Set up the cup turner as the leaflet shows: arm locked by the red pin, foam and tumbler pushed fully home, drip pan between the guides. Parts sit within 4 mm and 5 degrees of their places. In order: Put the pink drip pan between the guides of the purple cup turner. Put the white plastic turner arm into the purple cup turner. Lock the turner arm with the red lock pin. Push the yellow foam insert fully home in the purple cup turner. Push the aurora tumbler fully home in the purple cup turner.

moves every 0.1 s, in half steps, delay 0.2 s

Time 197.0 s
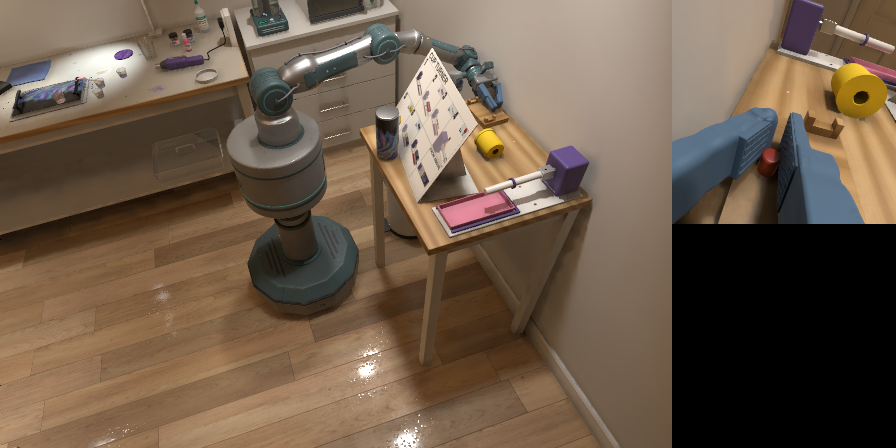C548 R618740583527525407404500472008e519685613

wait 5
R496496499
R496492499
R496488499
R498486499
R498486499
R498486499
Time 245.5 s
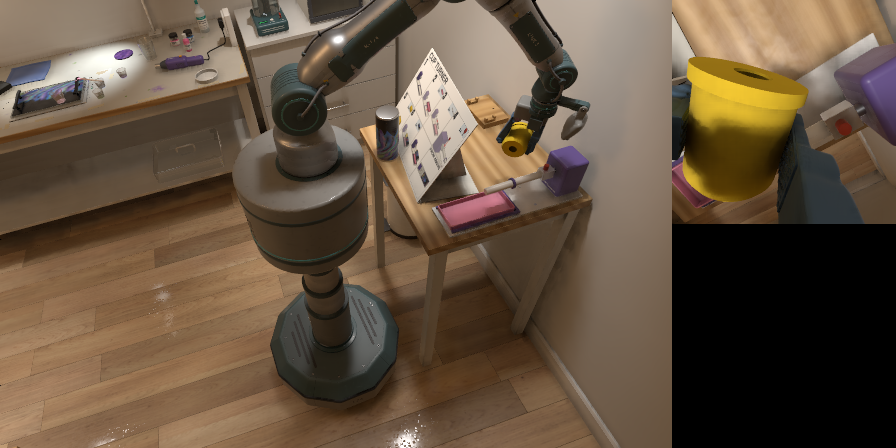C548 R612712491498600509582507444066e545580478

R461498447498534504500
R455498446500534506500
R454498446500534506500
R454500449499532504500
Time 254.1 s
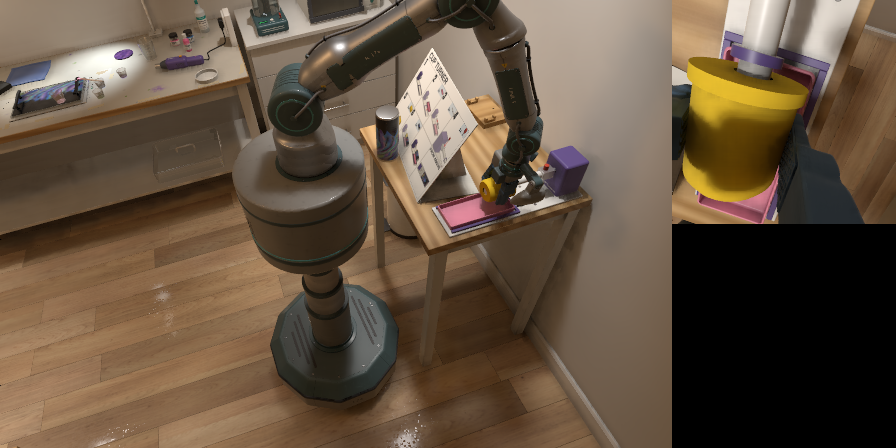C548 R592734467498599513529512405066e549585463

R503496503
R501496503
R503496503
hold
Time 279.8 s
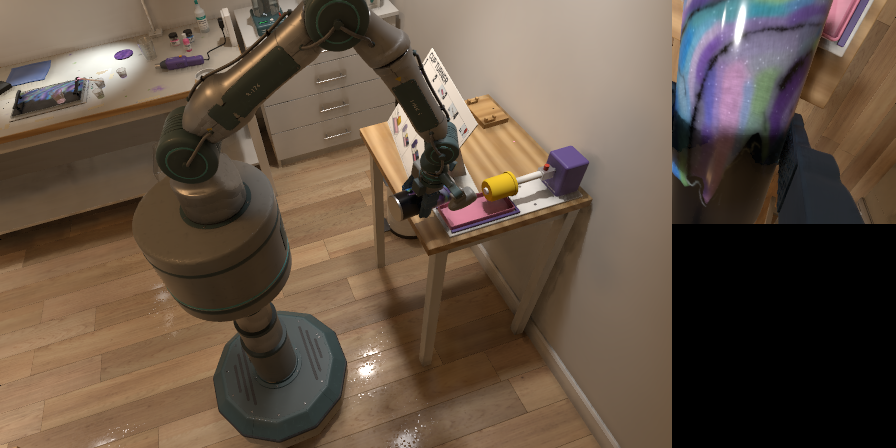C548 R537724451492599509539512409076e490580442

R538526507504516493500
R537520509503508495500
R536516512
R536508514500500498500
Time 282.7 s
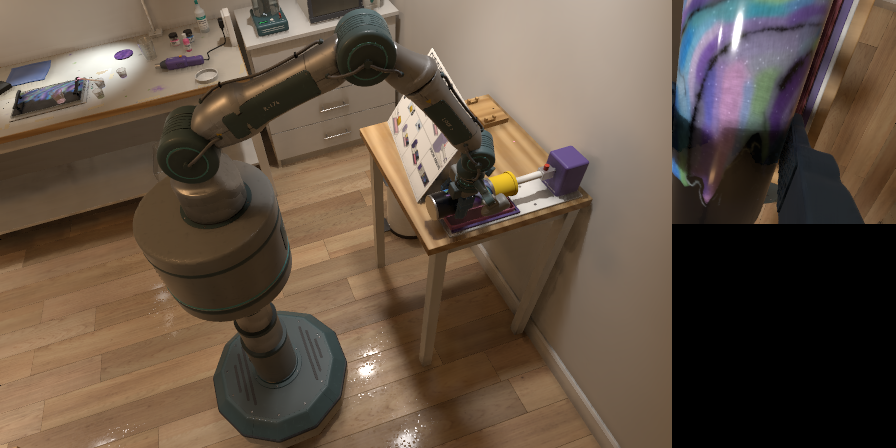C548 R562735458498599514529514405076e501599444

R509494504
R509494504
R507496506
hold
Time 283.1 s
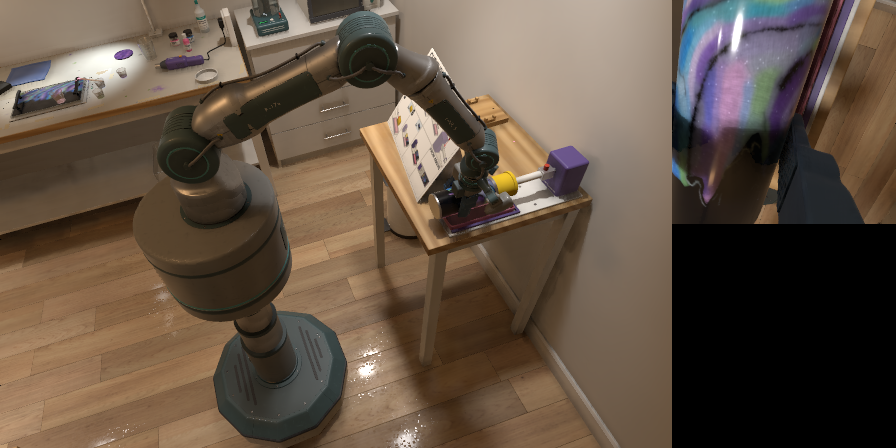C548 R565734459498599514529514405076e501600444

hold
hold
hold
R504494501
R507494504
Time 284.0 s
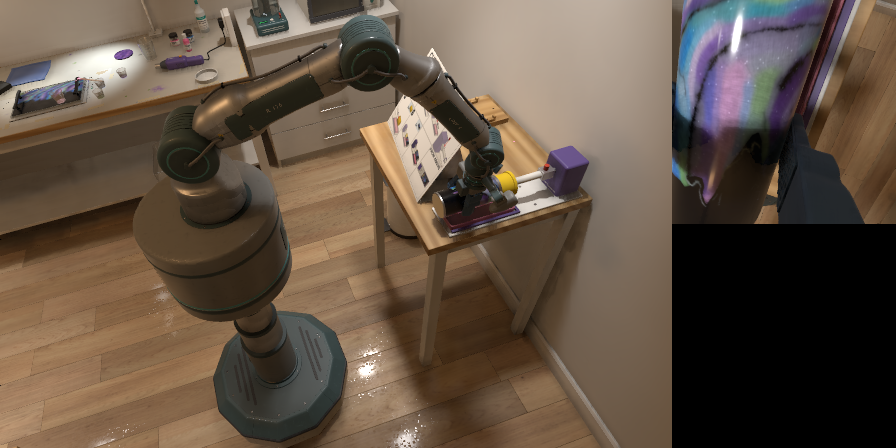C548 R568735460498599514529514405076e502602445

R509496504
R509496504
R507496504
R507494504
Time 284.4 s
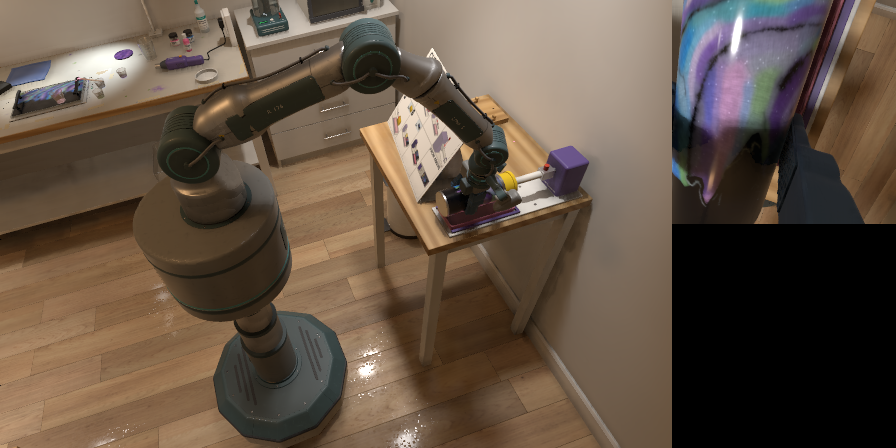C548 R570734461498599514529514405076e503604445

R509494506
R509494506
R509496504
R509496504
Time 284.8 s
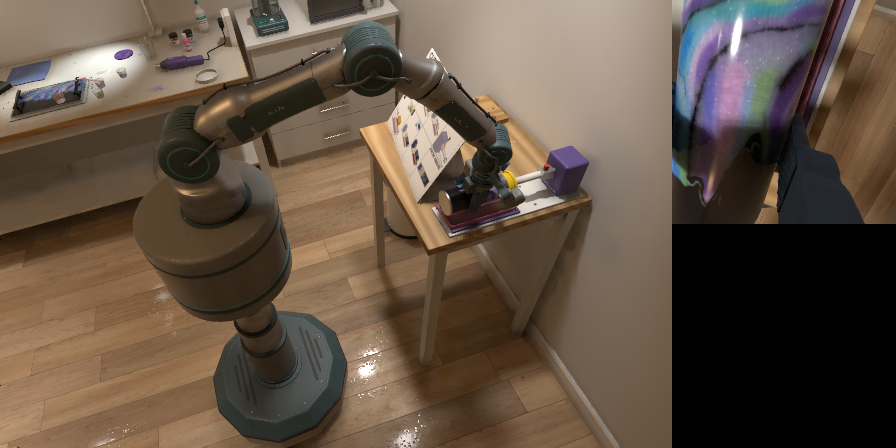C548 R572734461498599514529514405076e503605446

R509496504
R509496504
R507496504
R505496503
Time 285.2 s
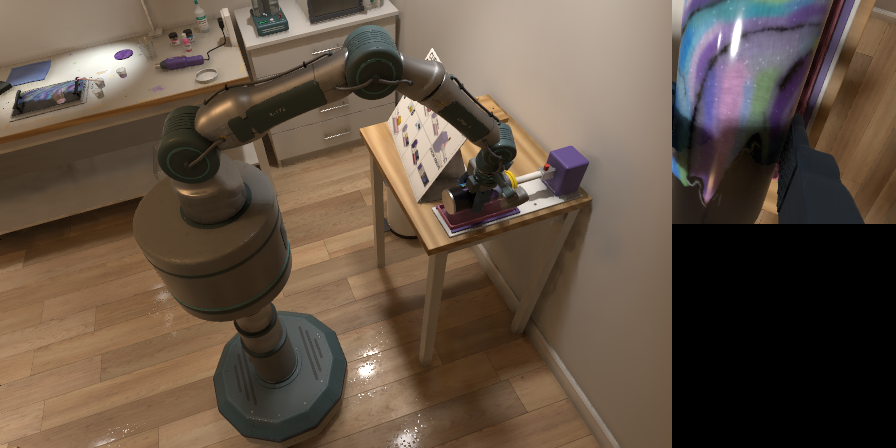C548 R575734462498599514529514405076e504607446

R505494503
hold
R501496504
R503496505
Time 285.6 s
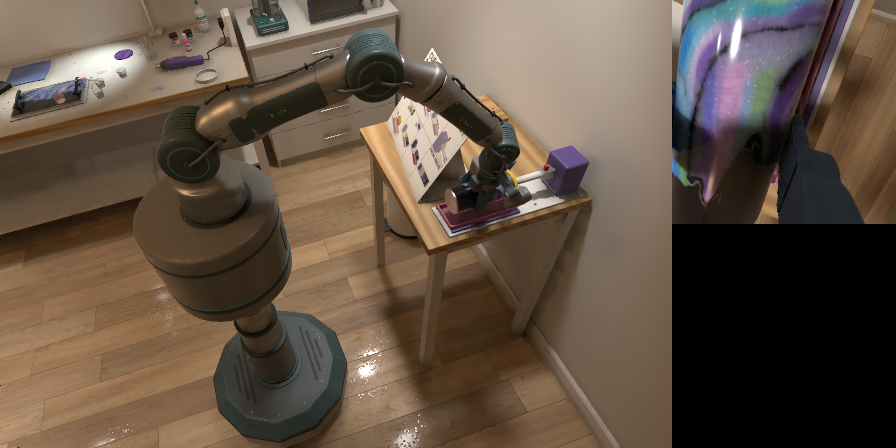C548 R576734462498599514529514405076e504609446

R505496503
R507496504
R507496506
R509496506
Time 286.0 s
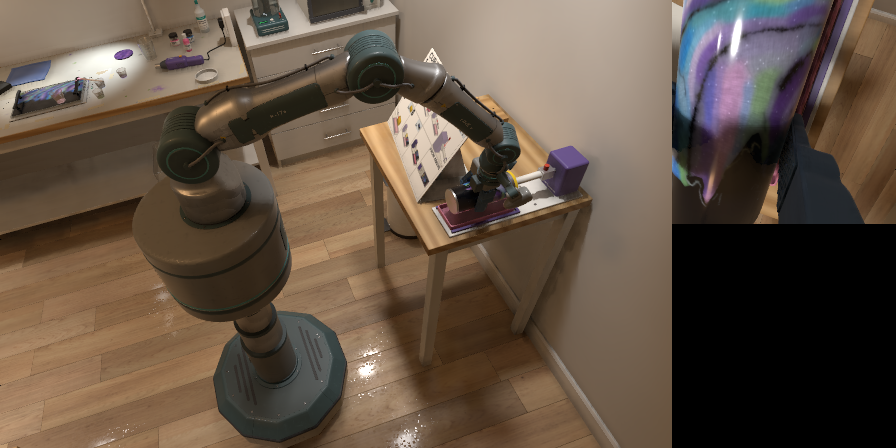C548 R577734462498599514528514405076e505610446

R511496506
R498496502
hold
hold
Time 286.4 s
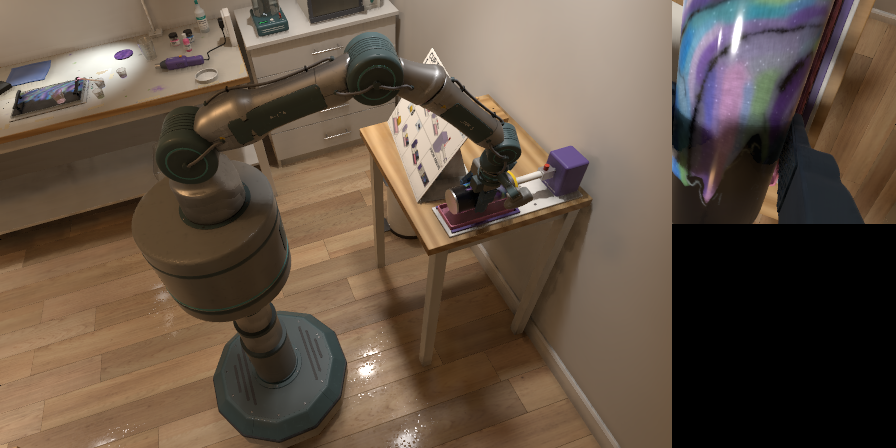C548 R577735462497599514529514405076e505611446

hold
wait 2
R497494504
R495494503
hold
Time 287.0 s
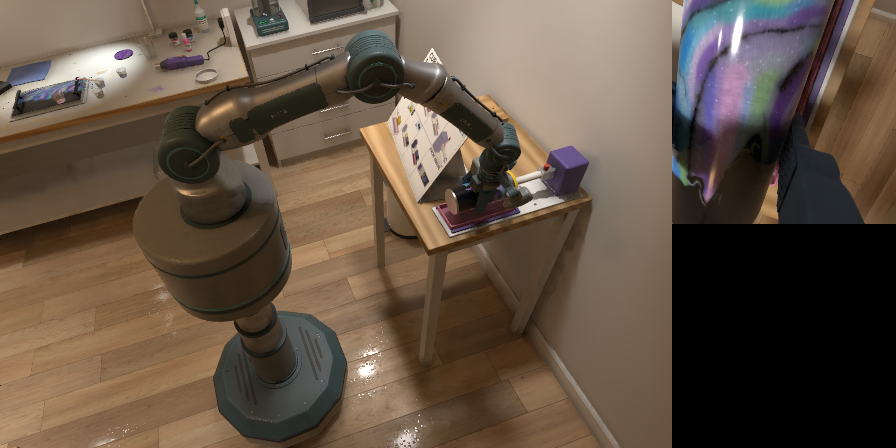C548 R577734462497599514528514405075e505610446

R494496501
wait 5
R496496501
R498494502
hold
hold
R498496502500498498514
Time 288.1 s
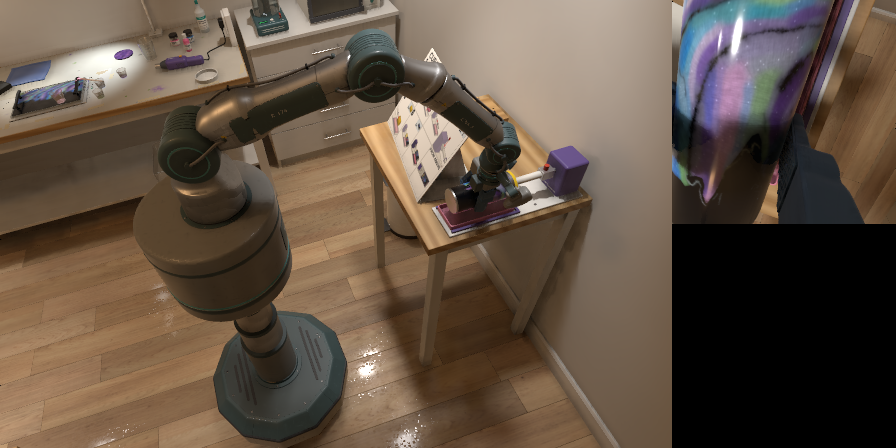C548 R577734463497599514528514405075e504609446

R498496502500498498513
hold
hold
hold
R498498500
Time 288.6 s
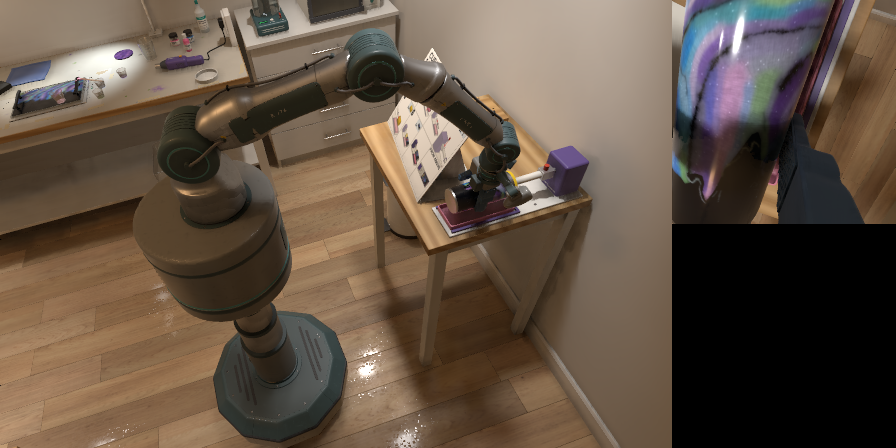C548 R577734463498599514529514405089e504609446

hold
R498494498
R499486494
R500472490
R497458487
R488442487
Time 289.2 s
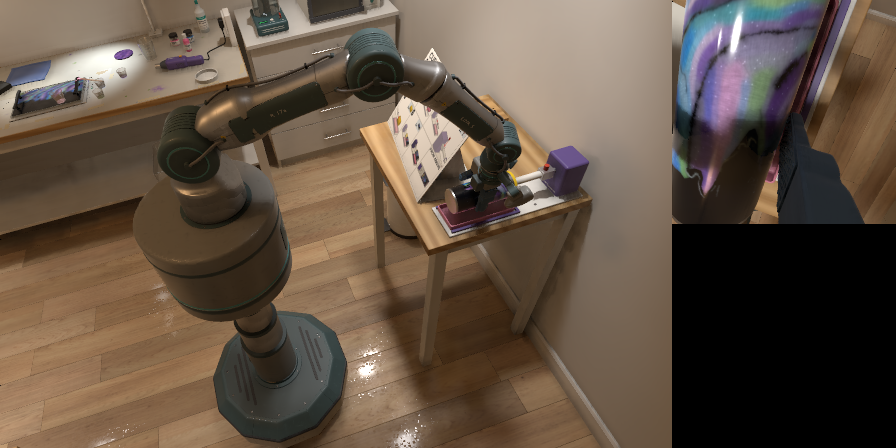C548 R577733462498599514529514405089e504609446

R479430485
R470420479
R462422476
R471448483
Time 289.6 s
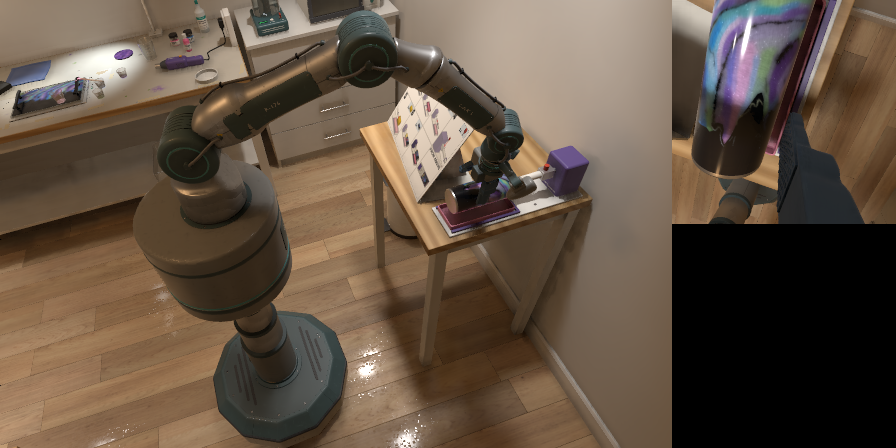C548 R575721458498599514529514405089e501600444

R487478493
hold
hold
E498500
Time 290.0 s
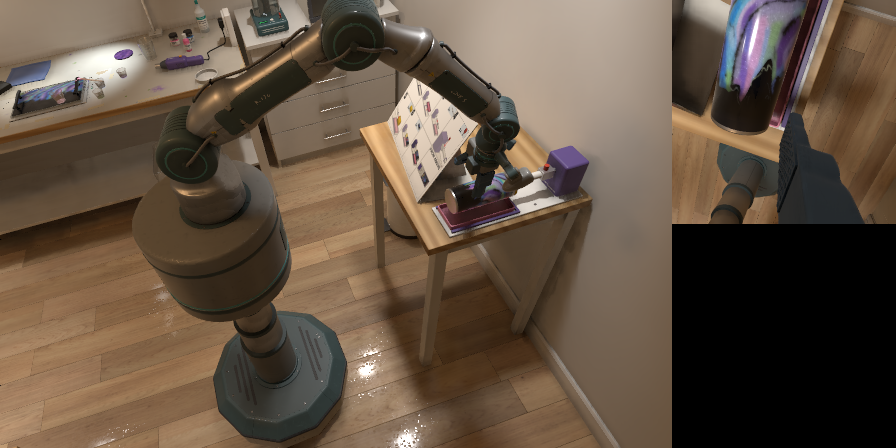C548 R570712455498599514529514405089e496589442

E481499
E452496
E420492
E401490
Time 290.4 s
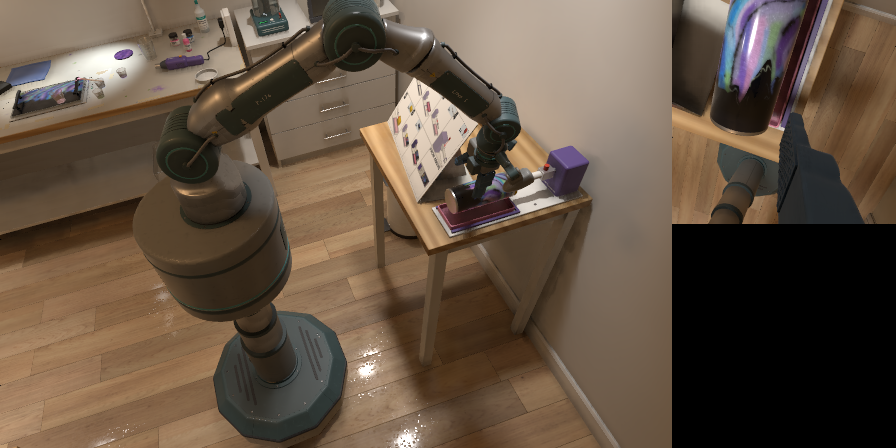C548 R570712455498599514529514405089e496590442

E402490
E425493
hold
hold
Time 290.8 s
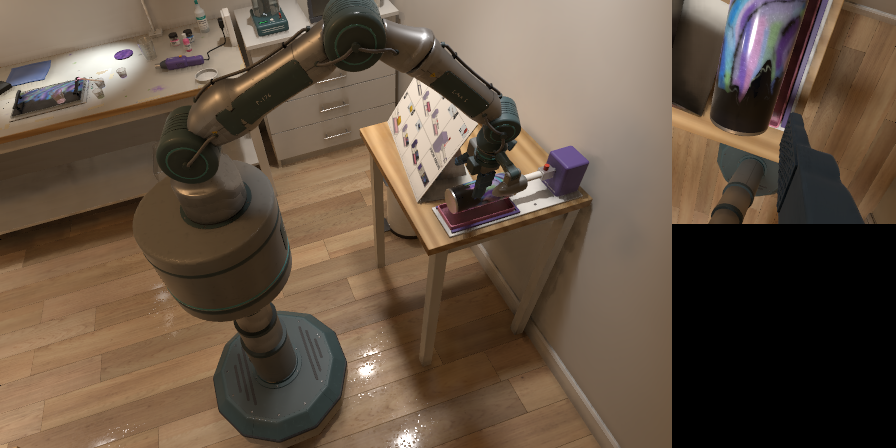C548 R571712455498599514529514405089e496590442

hold
hold
hold
hold
hold
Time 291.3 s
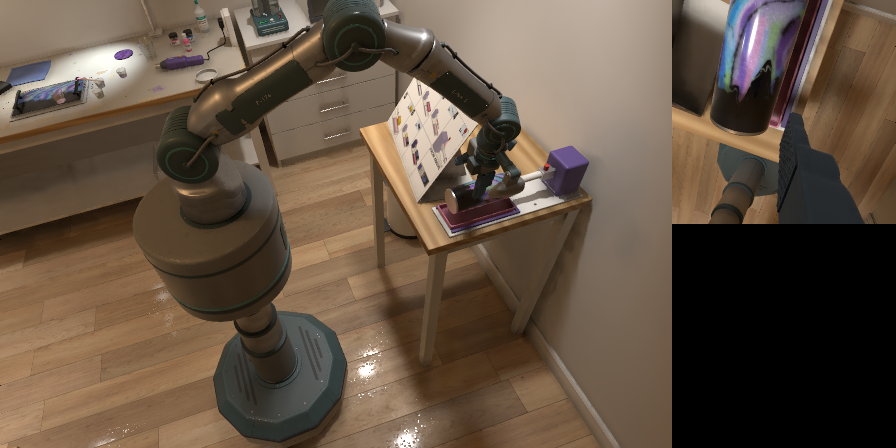C548 R571712455498599514529514405089e496590442

R478498497
R456498495500498500500
R444496493501484498500
R444494498499470496500
R446494502499462496500
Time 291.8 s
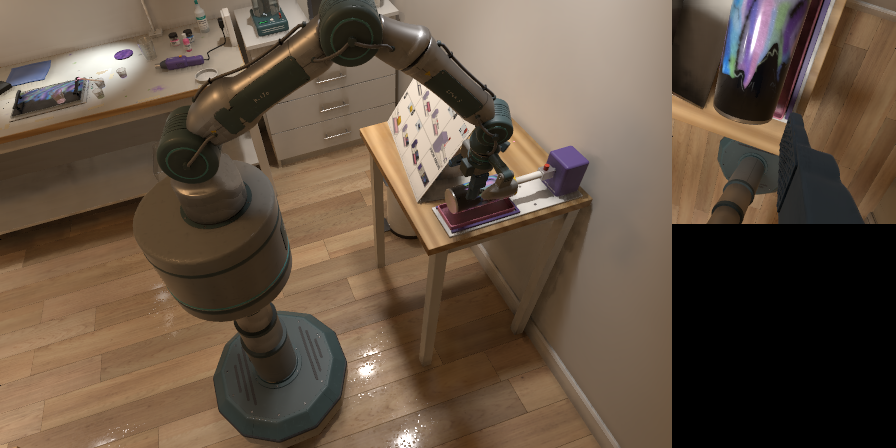C548 R565712454498599514530514406089e495587441

R447496508498460495500
R448496509498462495500
R449498511499462495500
R452498515499462494500
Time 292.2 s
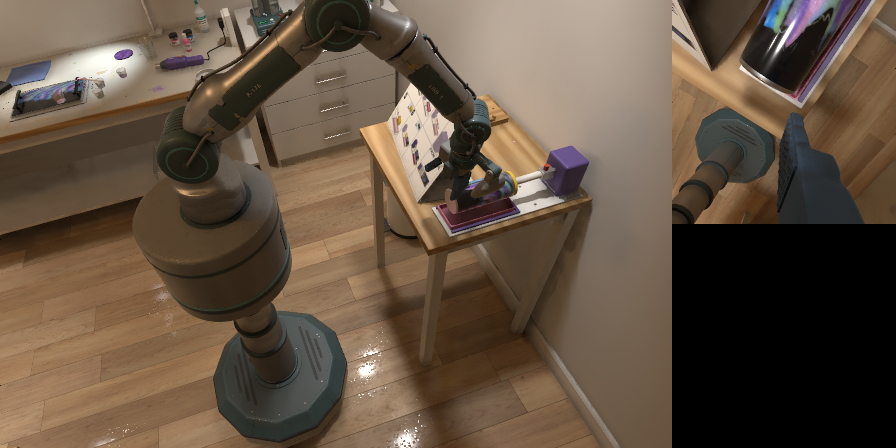C548 R554712455498599513555512418089e490580442

R454498522498462496500
R454500525498462496500
R454500526499460496500
R455500530499460496500
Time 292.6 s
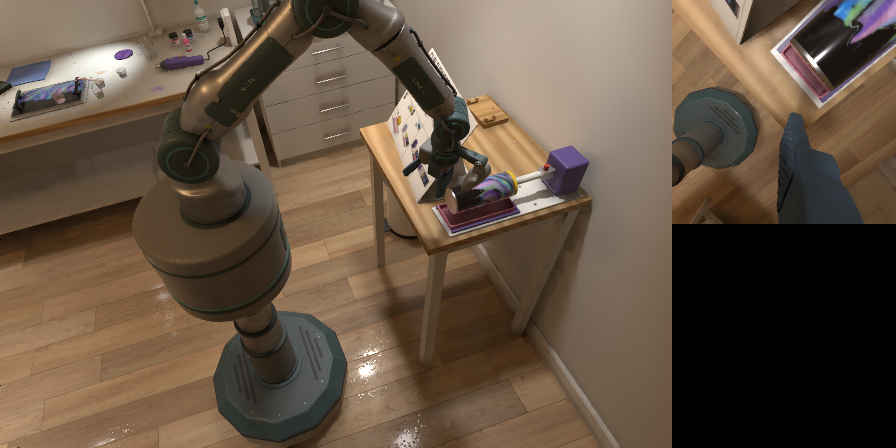C548 R545712458499599511576508436089e486575444

R457500534498462497500
R461502536498462497500
R460504537499462498500
R462506539501462497500
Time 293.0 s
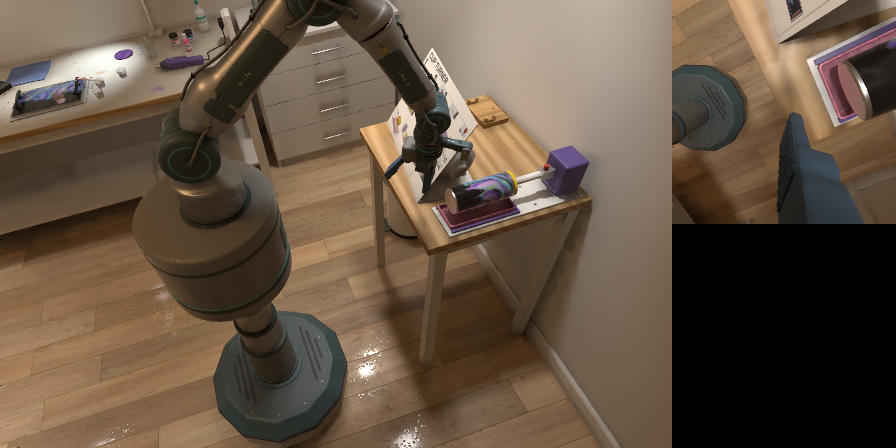C548 R536713465499600510592505460089e482571448

R463504541501462496500
R466504545499462496500
R469504546497462496500
R472506547500462496500
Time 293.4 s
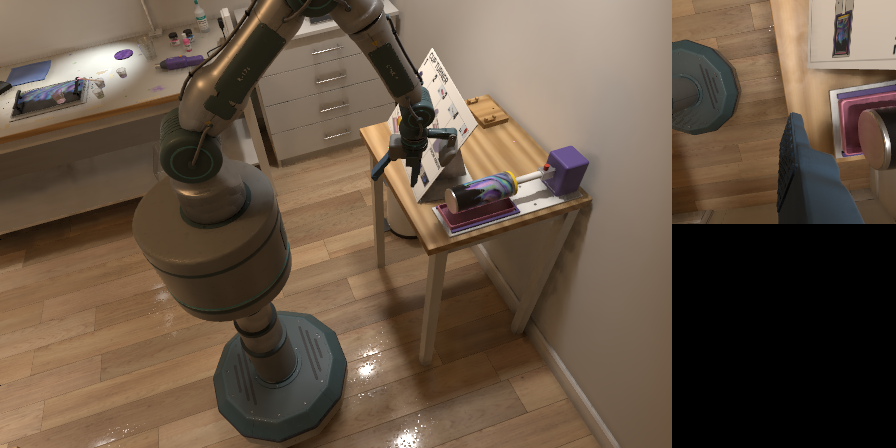C548 R529714473499600509599502487089e480570454

R473508547500460498500
R474508547500460498500
R478508550498462498500
R478510551499462496500
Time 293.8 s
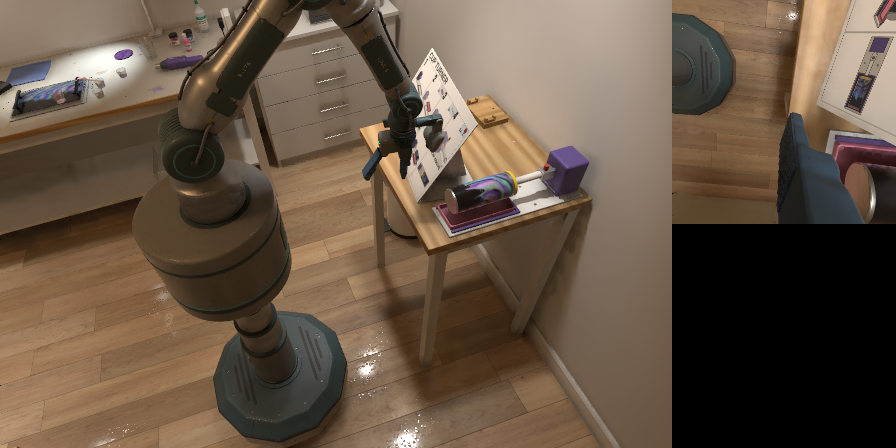C548 R523716483499600507599500516089e478570461

R480510551499462496500
R482512547499462497500
R486514546499462497500
R489516548501462498500
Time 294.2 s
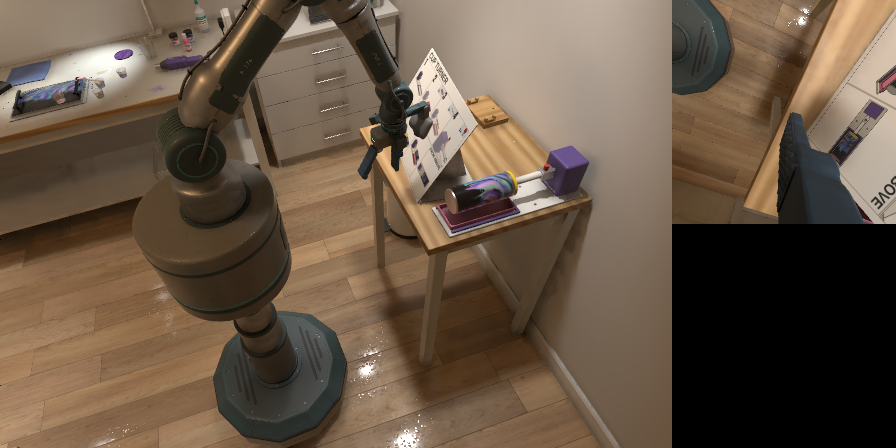C548 R519719494500600506590498543089e476571468

R489514549501460498500
R491514547498460499500
R493514546498462499500
R494516544499462499500
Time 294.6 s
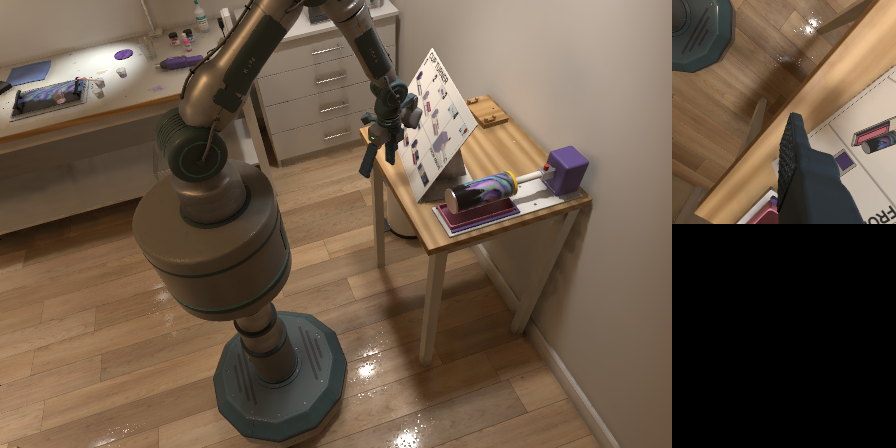C548 R517722504499600505574497567089e476575476

R496516544500462497500
R499518541500462497500
R501518540499462498500
R504518539499462498500
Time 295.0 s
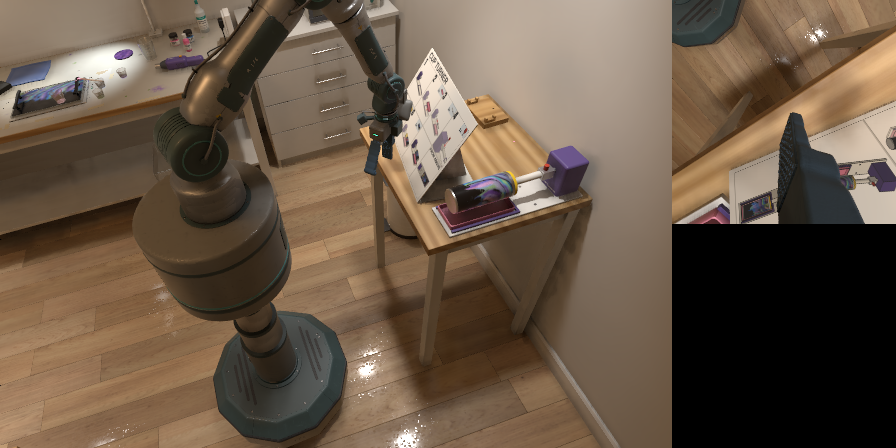C548 R516726514500600503553498585089e476579483

R505520538499460498500
R505522535499460498500
R506522534499462498500
R509522529500462500500
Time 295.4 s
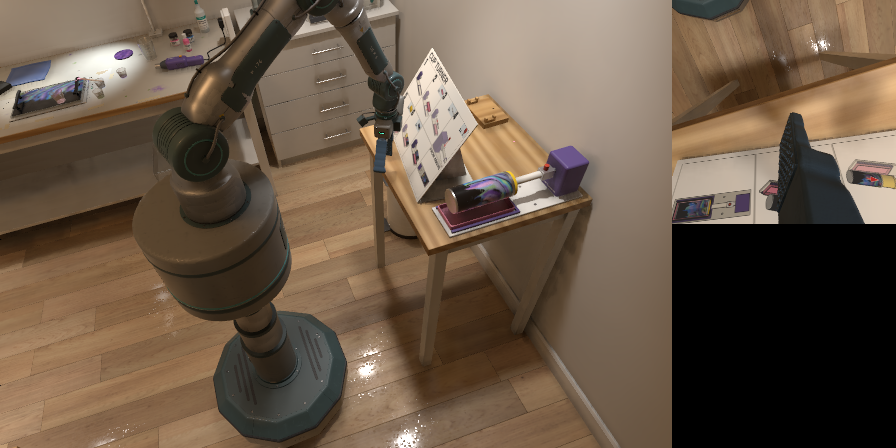C548 R517731522500600501526499596089e476585489

R510522525500462500500
R514528523500464498500
R516532524498468498500
R519536519500480500500
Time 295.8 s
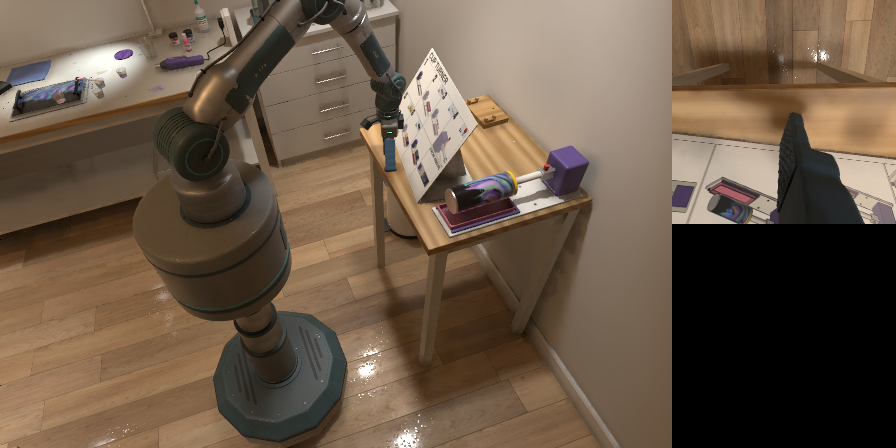C548 R520736529500600500499500600089e477592493

R519534514
R512522504
hold
R498496498
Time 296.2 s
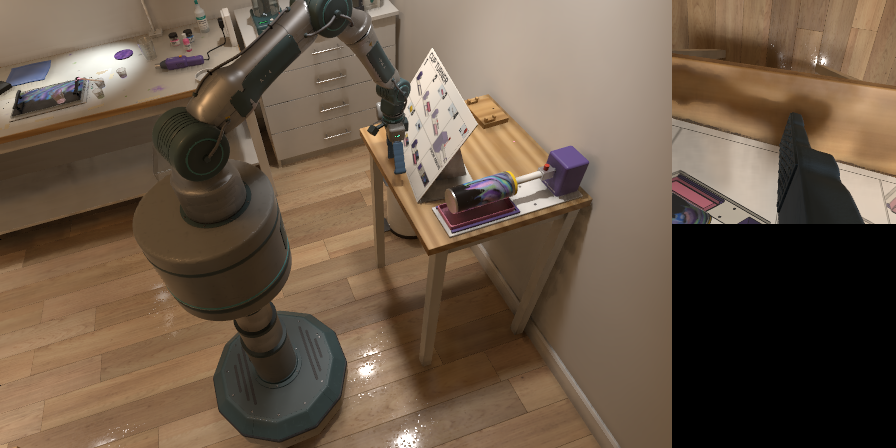C548 R524744533500600500486500599089e480601497

hold
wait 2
R501496496
R503496496
hold
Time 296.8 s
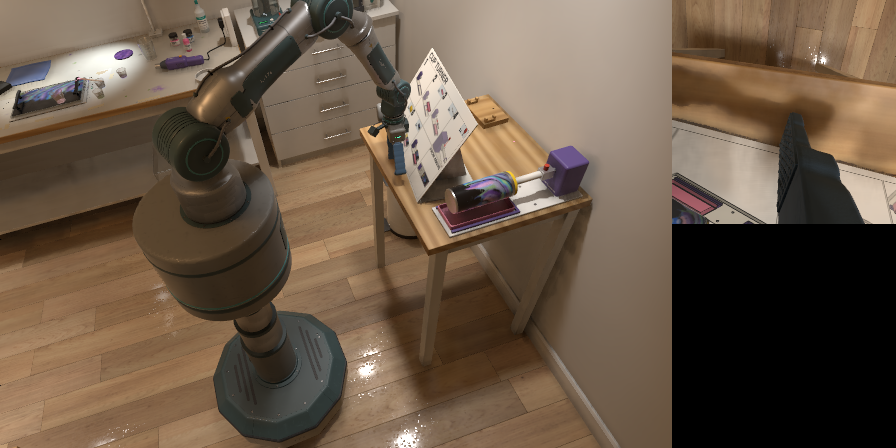C548 R524744533500600500487500599089e480602497

hold
hold
R500498498
R504500499
R508500499
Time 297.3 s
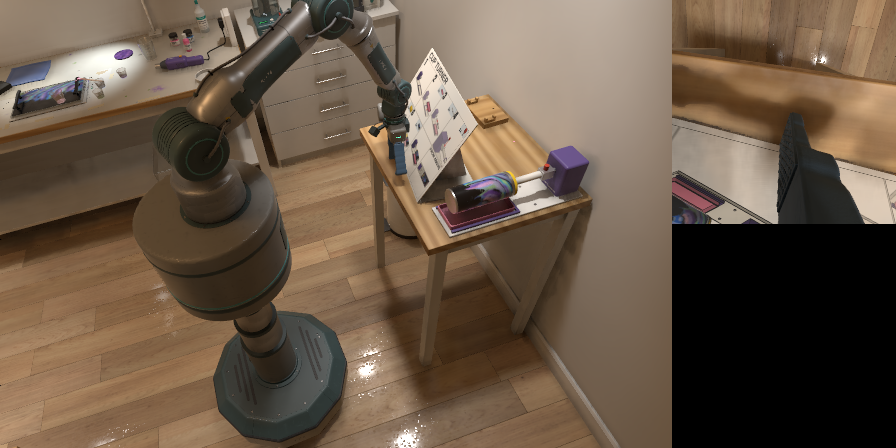C548 R524744533500600500487500599089e481602497

R510500499
R510498499
R510498499
R510498499
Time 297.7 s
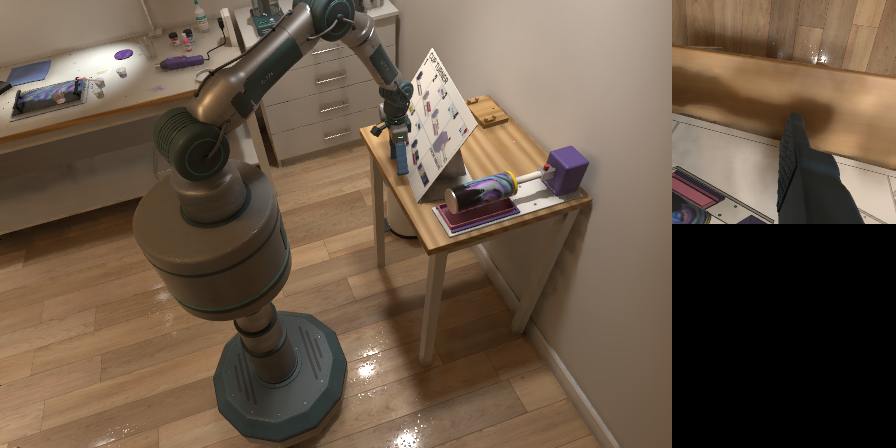C548 R526745533500600500487500599089e481603497

R510498499
R512496500500498498500
R512496500500496498500
R510496501500496500500
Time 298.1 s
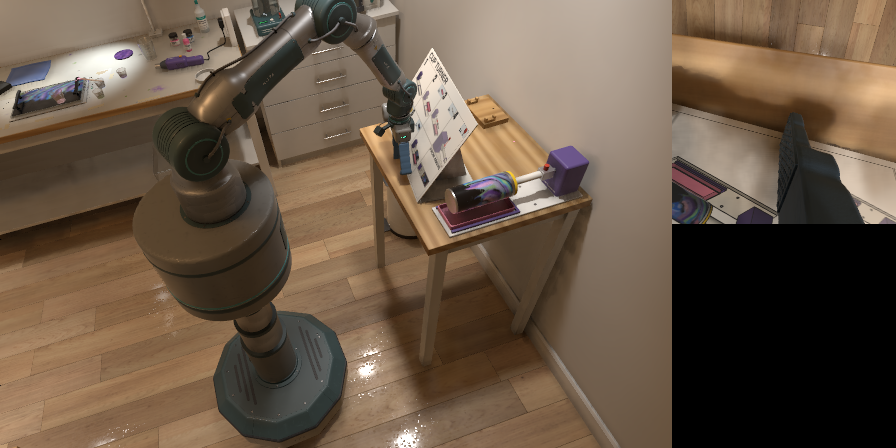C548 R528745533500600500487500599089e482605496

R510498501500496500500
R512498502500496500500
R510500500500494500500
R510500500500494500500
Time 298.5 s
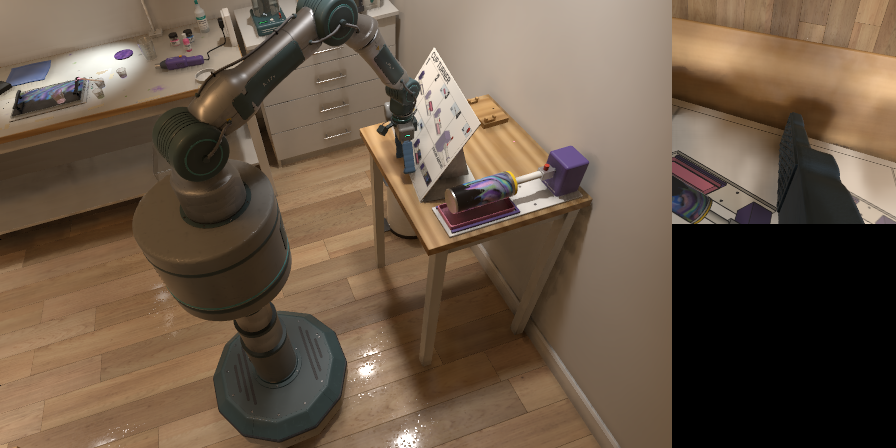C548 R531745534500600500484500599089e483606496

R510500500500494500500
R512498500
R512498502500496500500
R510498502500496498500
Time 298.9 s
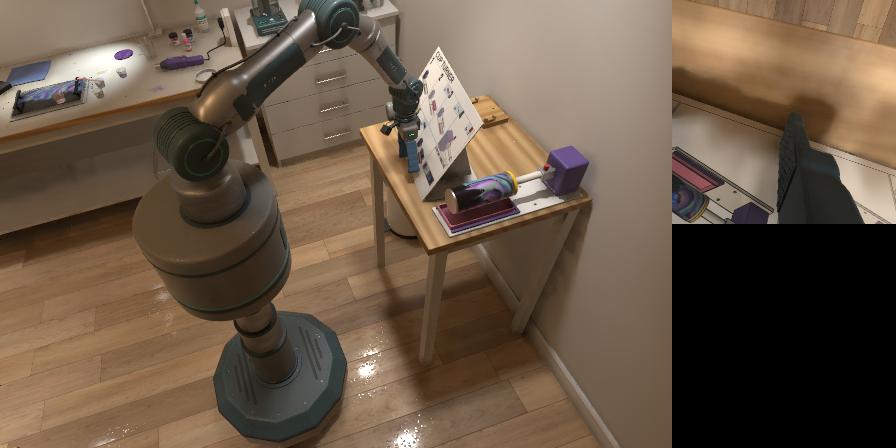C548 R533745535500600500480500598089e484608496

R508498502500496498500
R510498500
R508498500500498500500
hold
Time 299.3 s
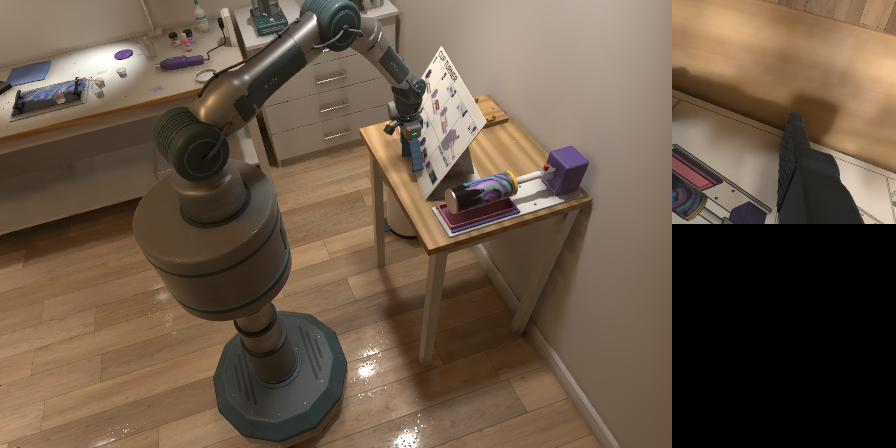C548 R535745535501600500477501597089e484609496

hold
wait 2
R499498498502498500500
R499498498502492500500
R499498498500488500500
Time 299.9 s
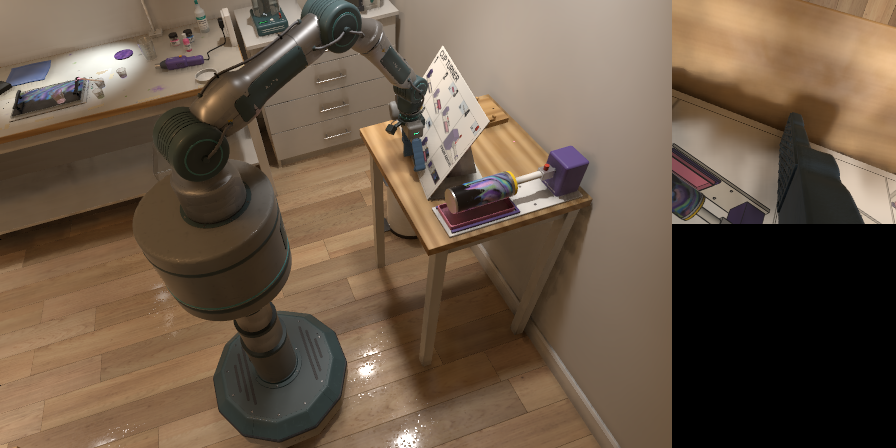C548 R537745536501600499476501597089e485610496

R502498499500488500500
R506498500502490501500
R511496499502490501500
R511496499500490500500
